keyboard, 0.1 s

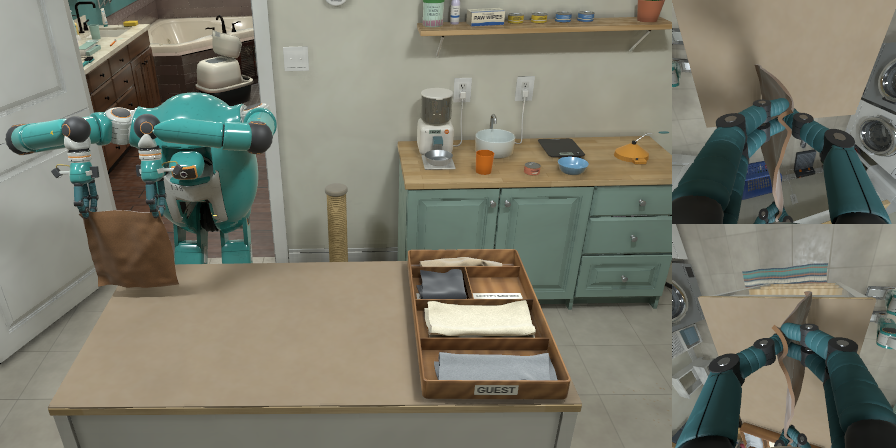R -727 789 1524, -1 96 -27, 1 27 96, 0, tips 0 -5 142, 12 5 144, -12 6 144. L -530 788 1523, 0 96 -27, 0 -27 -96, 0, tips 0 6 146, 12 -3 146, -12 -4 147. Base. Camera 1878, -2 48 87, 100 3 0

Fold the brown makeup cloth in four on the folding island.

-
